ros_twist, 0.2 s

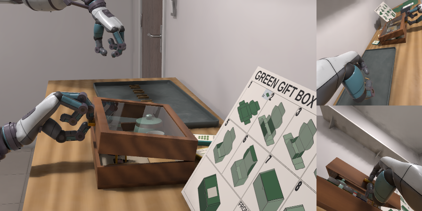R 616 -173 102, 95 1 -31, 31 0 95, 0, tips 24 45 133, 28 70 136, 9 56 79. L 698 358 175, 0 0 -100, -71 71 0, 11, tips 24 -36 133, 26 -80 135, 9 -54 93. Base. Camera 582 -1235 423, 17 95 -26, 98 -17 1

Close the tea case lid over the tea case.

right_twist: {linear: {x: -0.004, y: 0.000, z: -0.023}, angular: {x: -0.01, y: -0.08, z: 0.00}}
right_gripper: {position: 0.000}
right_thumb: {thumb_x: 0.000, thumb_y: 0.000, thumb_z: 0.000}
right_index: {index_x: 0.000, index_y: 0.000, index_z: 0.000}
right_middle: {middle_x: 0.000, middle_y: 0.000, middle_z: 0.000}
left_twist: {linear: {x: 0.000, y: 0.000, z: 0.000}, angular: {x: 0.00, y: 0.00, z: 0.00}}
left_gripper: {position: 0.011}
left_thumb: {thumb_x: 0.000, thumb_y: 0.000, thumb_z: 0.000}
left_index: {index_x: 0.000, index_y: 0.000, index_z: 0.000}
left_middle: {middle_x: 0.000, middle_y: 0.000, middle_z: 0.000}
cmd_vel: {linear: {x: 0.000, y: 0.000}, angular: {z: 0.00}}
